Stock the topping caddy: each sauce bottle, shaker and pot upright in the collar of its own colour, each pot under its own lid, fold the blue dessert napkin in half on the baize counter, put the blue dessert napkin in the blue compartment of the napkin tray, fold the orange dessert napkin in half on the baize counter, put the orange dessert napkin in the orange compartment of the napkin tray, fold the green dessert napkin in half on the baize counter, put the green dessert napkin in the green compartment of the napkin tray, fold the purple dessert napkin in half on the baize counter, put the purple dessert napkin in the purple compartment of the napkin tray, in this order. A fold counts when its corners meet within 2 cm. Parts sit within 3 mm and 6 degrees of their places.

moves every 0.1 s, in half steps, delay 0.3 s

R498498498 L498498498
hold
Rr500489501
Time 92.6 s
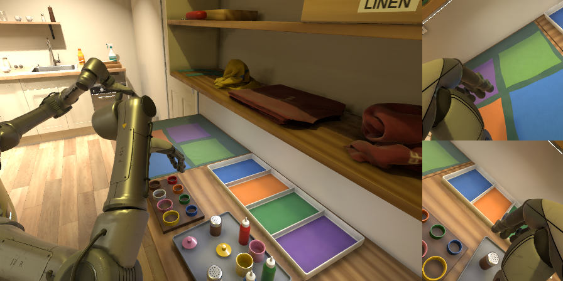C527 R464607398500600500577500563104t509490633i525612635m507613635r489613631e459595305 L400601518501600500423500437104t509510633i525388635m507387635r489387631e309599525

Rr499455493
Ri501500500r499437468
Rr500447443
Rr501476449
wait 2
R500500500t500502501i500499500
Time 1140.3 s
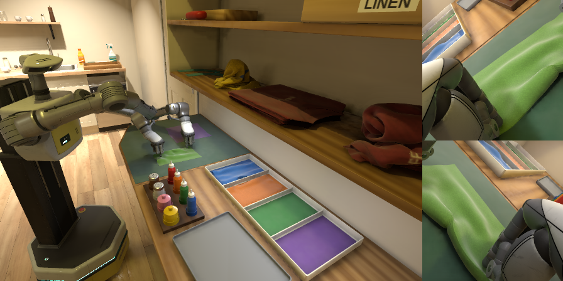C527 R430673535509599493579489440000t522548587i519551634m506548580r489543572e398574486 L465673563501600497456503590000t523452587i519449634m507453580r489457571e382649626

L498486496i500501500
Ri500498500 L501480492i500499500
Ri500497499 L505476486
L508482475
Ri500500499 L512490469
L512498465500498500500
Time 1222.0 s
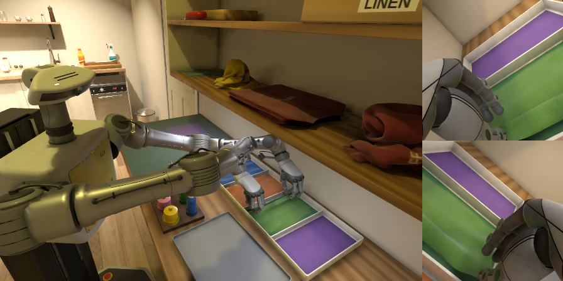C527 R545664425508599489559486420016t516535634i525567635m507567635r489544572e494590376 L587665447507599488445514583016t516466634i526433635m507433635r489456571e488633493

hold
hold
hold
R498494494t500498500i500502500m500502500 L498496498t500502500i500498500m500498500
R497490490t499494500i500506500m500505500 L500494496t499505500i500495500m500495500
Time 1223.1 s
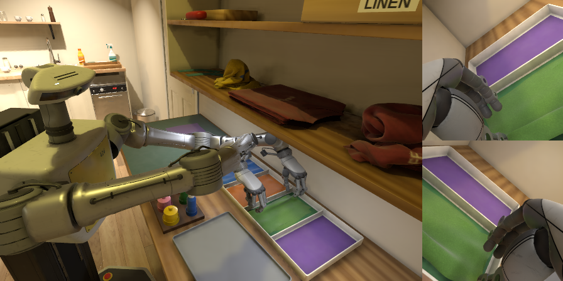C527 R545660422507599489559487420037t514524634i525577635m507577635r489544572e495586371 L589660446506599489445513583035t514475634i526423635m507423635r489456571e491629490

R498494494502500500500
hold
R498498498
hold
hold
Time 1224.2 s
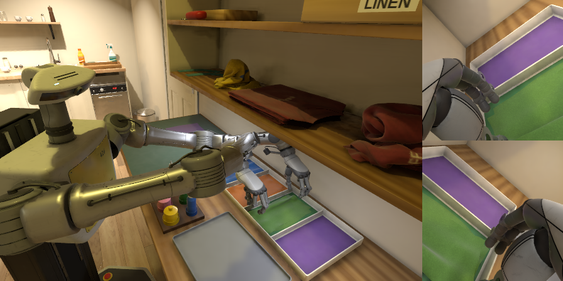C527 R545658420507599491559489420044t514521634i525581635m507581635r489543572e496584368 L591659445506599490445511583042t517459634i527395634m507405638r489458582e492628489

Lt502494494i500492493m500495495r499470485
Lt500500499i496506507m500510509r500494495
Lt498512500i490539525m499553525r501522513
Lt496529494i490576530m500598504r504574513
Lt494546485i495585516m502600462r507601476
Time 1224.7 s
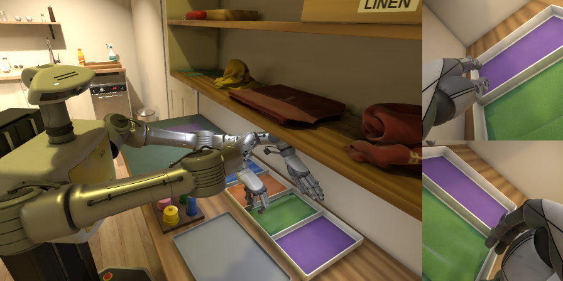C527 R545658420507599491559489420044t514521634i525581635m507581635r489543572e496584368 L591659445506599490445511583041t529399605i529347608m505337613r481350612e492628489

Lt495541484i499557502m502560450r506578450
Lt498523484i501534496m502518467r504532449
Lt499509493i501514497m501503490
Lt500504498i500505499m500501494r500500492
Ri500501500 Li500503499m500500494
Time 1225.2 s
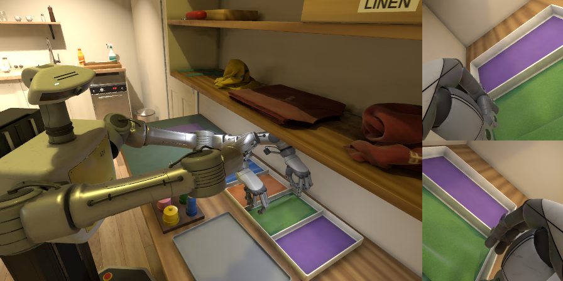C527 R545658420507599491559489420044t514521634i525581635m507581635r489544572e496584368 L591659445506599490445511583000t523446591i518439637m506452590r489456586e492628489

Rt501508500i501512501m500505501r500500501
Rt505531498i502536496m500522503r499500519
Rt511557487i503560480m499559494r497525550
Rt515573467i502554474m498565485r493580551
Rt512555468i501531480m498551478r493608514
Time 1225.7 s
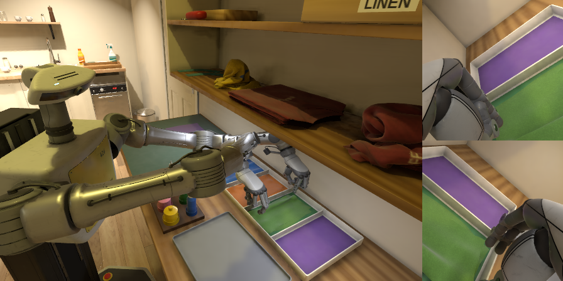C527 R545658420507599491559489420045t514525634i526589636m507584636r489543573e496584368 L591659445506599490445511583000t523452587i519449634m507453580r489457572e492628489

Rt507528479i500512490m499523485r495585484
Rt502506495i500507493m499511490r499529486
Rt500499500i496494506m499498501r500503497
Rt498487501i490462525m499458519r501477513
Rt496469494i490425530m500406505r504425510
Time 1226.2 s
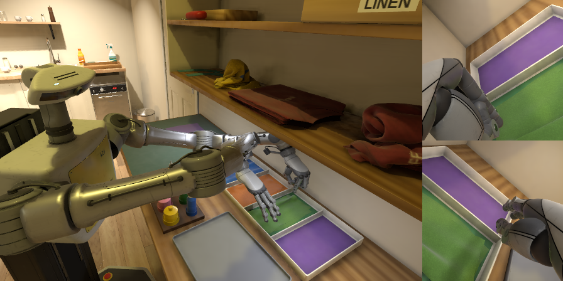C527 R545658420507599491559489420036t530602603i529650610m505658618r481650612e496584368 L591659445506599490445511583000t523452587i519449634m507453580r489457572e492628489

Rt493452486i495413516m502400466r507400474
Rt495460485i500442503m503435446r506424447
Rt498479486i502467496m502479460r504470451
Rt499493493
Rm500500496r500500494
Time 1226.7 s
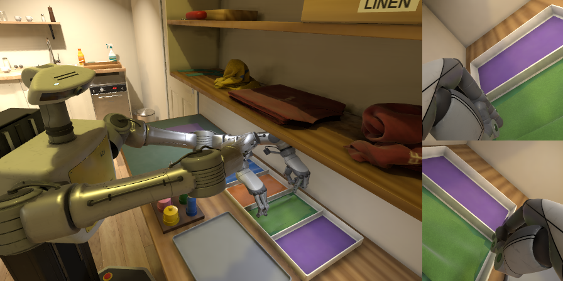C527 R545658420507599491559489420000t524562599i517574639m505555607r487555608e496584368 L591659445506599490445511583000t523452587i519449634m507453580r489457572e492628489

Rt500498497i500497499r500501497
R502500494t500499498 L500498494
R505502490500500502500r500500499 L501500490502498500500
R509502485502500502500 L505502486504498498500
R513502481 L509502483504496498500
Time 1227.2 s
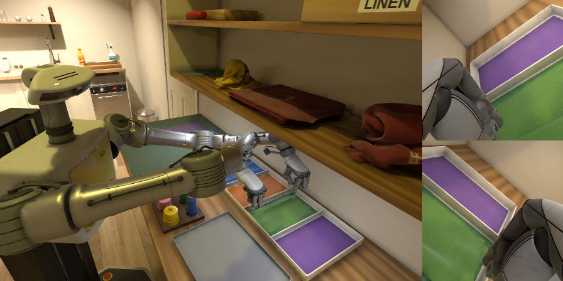C527 R545658420507599491559489420000t523548587i519553635m506547580r489544572e496584368 L591659445506599490445511583000t523452587i519449634m507453580r489457572e492627488

R515504479502500502500 L511502479504496496500
R517504477502500502500 L513502477506496496500
R517506477504500502500 L513502477506496496500
R517506477504500502500 L511500477504496498500
R517504477 L509502477504496498500
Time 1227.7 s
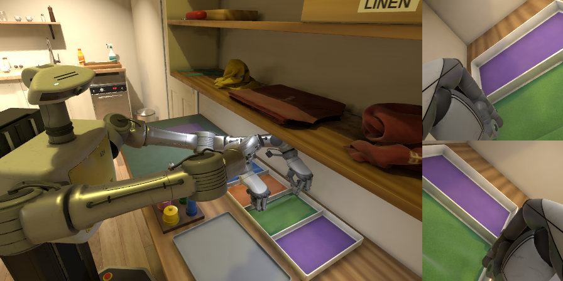C527 R549659416505600492559491420000t523548587i519552635m506547580r489543571e498585364 L594660442507599493443510582000t523452587i519449634m507453580r489457572e494627484

R517502477502500502500 L509502477504496496500
R517504477502500502500 L511502477506496496500
R517506477504500502500 L511504477506496496500
R515508477 L509508479504496496500
R513510481502500502500 L507512484504496498500
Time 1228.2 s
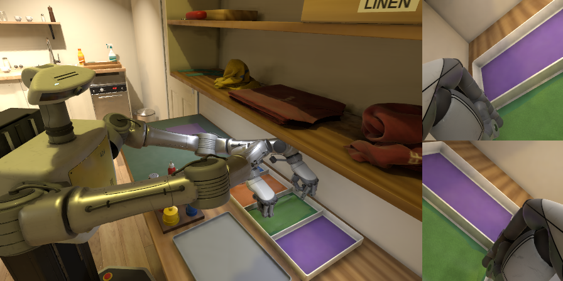C527 R554661411503600495560494420000t523548587i519552635m506547580r489543571e499586360 L597661436510599497440508580000t523452587i519449634m507453580r489457572e496627479

R509514485 L505516488
R505518490 L503520488
R503520490 L501520490500500498500
R502518494 L501516492
R502512496 L500512496
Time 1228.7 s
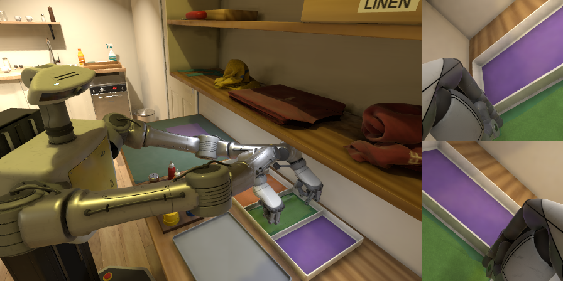C527 R558664406501600496560496420000t523548587i519552635m506547580r489543571e500589357 L600665432511599501438507578000t523452587i519449634m507453580r489457572e497627474

R500506496 L498508496
R500502496 L496502496
hold
hold
hold
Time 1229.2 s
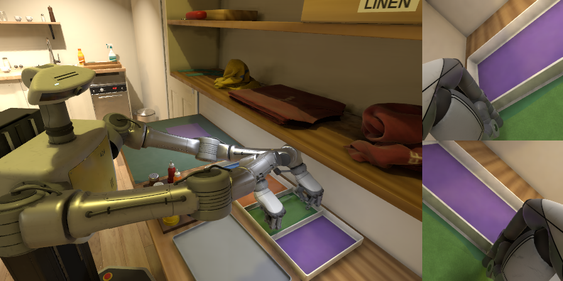C527 R559668405501600496560496420000t523548587i519552635m506547580r489543571e500591357 L601669431512599500438507579000t523452587i519449634m507453580r489457572e497628473

hold
hold
L496496498
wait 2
R496504498 L498502494
R496510498 L499508492
R496512498 L499510492
R496510498 L498508496
L496504498
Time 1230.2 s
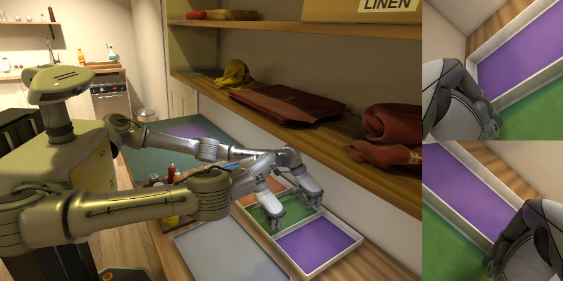C527 R559670405501600496560496420000t523548587i519552635m506547580r489543571e500592357 L601670430512599500439507579000t523452587i519449634m507453580r489457572e497629472

hold
hold
R498498496
hold
hold
hold
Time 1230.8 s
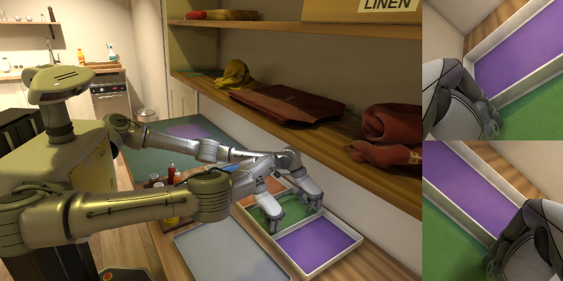C527 R559671405501600496560496420000t523548587i519552635m506547580r489543571e500592357 L602671430512599500438507578000t523452587i519449634m507453580r489457572e497629472

L498498498
R496500498
L496500498
L496500500
R498500500 L496500500
hold
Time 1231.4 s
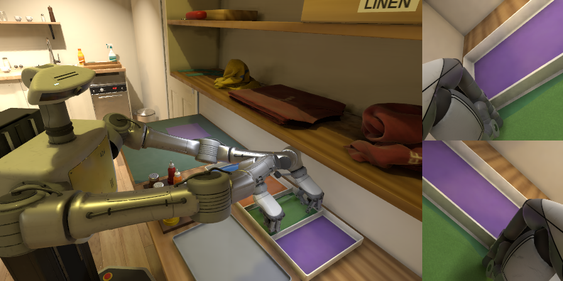C527 R559672405501600496560496420000t523548587i519552635m506547580r489543571e500593357 L602672430512599500438507578000t523452587i519449634m507453580r489457572e497629471

R496500498 L496500498
R496500498 L496500500
L496500500
R498500498i499500500
Li500499500
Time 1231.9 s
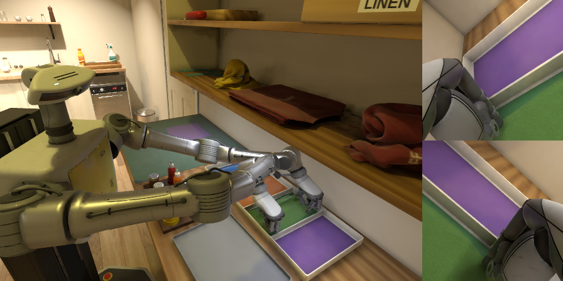C527 R558672405502600496560496420000t523548587i519552635m506547580r489543571e500593358 L602672430512599500438507578000t523452587i519449634m507453580r489457572e497629471

hold
Li500498501
L496500498
hold
R496500498 L498500498i499497501
R494500498
R492500499 L500500500
R492498497
Li499497501
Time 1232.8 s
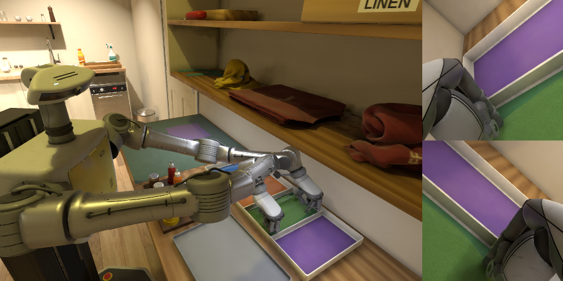C527 R558672405502600496560496420000t523548587i519552634m506547580r489543571e500593357 L602672431512599500438507578000t522452587i519449634m507453580r489457572e497629471

R494500498 L498500500
R492500501
R492500499 L500498500
R492500499 L500500500
R494498498 L500500500
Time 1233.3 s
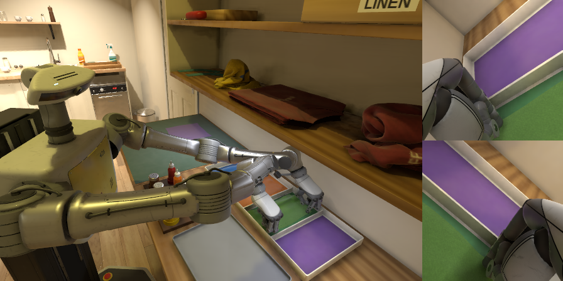C527 R557672405502600496560496420000t523548587i519552635m506547580r489543571e500593357 L602672431512599500439507579000t523452587i519448635m507453580r489457572e497629471

R492498499
L498498500
Li500499500
hold
hold
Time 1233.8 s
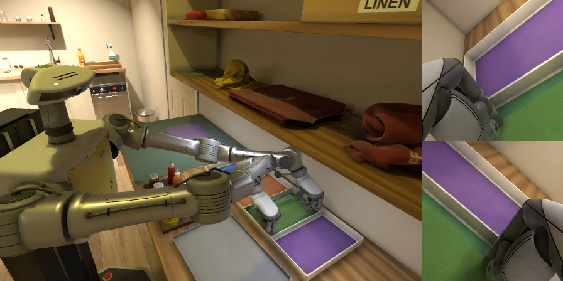C527 R555672405502600496560496420000t523548587i519552635m506547580r489543571e500592356 L603672431512599500438507579000t523452587i518448635m507453580r489457572e498628470

hold
R498490498 L496492498i499496501
R498482498 L496484498
R496472500502502498500 L494474500i500502500
R492468503 L490468503498500500500i500502500
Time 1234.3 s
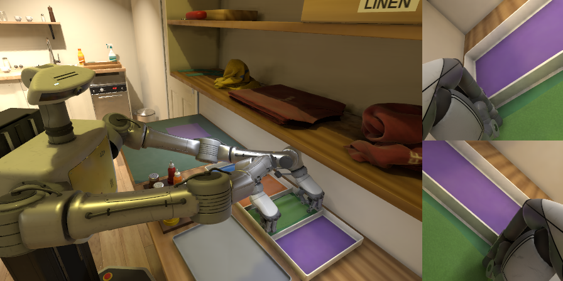C527 R555671405501600496560496420000t523548587i519552635m506547580r489543571e500592356 L603672431512599501438507578000t523452587i518446635m507453580r489457572e498628471

R486466507500500498500 L483468509498502500500i501503499
R481470513496500498500 L479470515496504502500i500502499
R477474517496500498500 L475474522496506502500
R473476522496500498500 L474476526494506502500
R471476522496500496500 L472476526494504504500i500498501
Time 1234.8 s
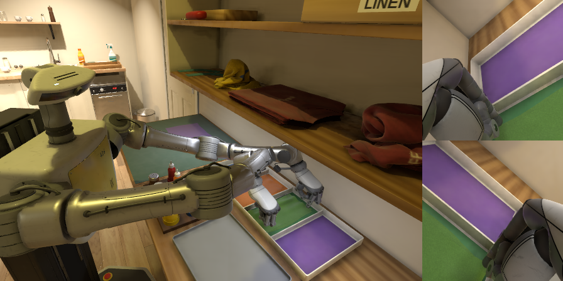C527 R553664407503600496559495420000t523548587i519552635m506547580r489543571e500587356 L600665433512599499439508579000t522452587i519450634m507453580r489457572e497627475

R469476524496500496500 L472476528494504504500
R473478522 L473480524496504502500
R477482517498500498500 L477484519496504502500
R483486511 L483488513
R489490509498500500500 L489490509498502502500
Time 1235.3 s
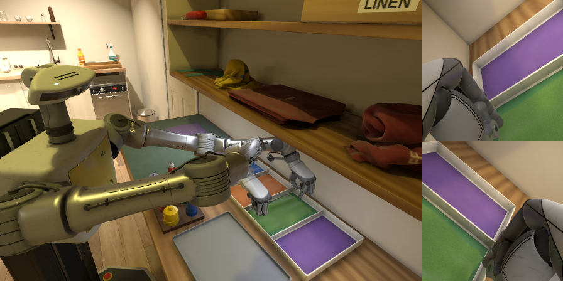C527 R547658413506600493559491420000t523548587i519552635m506547580r489543571e498583361 L594659440510599494443511581000t522452587i519449634m507453580r489457572e493629485

hold
L496496500
hold
hold
Lt500500502i499497501m500500501
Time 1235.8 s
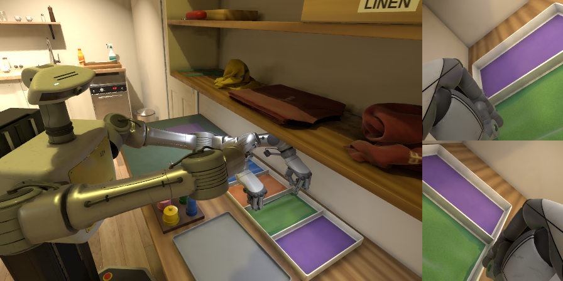C527 R545657416506599491559489420000t523548587i519552635m506547580r489543571e497582364 L592658443508599492444511582000t523452587i519448635m507453580r489457572e492629488

Lt498502518i499482504m499499512
Lt493519541i501466505m499489534
Lt489543544i503451501m499459550
Lt489553526i505461498m501444541
Lt493537507i505474496m501453519
Lt497518498i505487496m501473502
Lt499507499m501486500
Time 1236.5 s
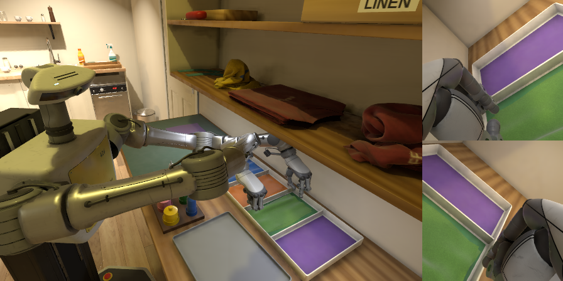C527 R545657416506599491559489420000t523548587i519552635m506547580r489543571e498582364 L592658443508599492444511582046t514480633i520406639m506430626r489457572e492629488

Lt499504499
hold
Rt500500502i500503501m500500501 Lm500499500
Rt498498519i499518504m500500512
Rt493481541i501535505m499514537
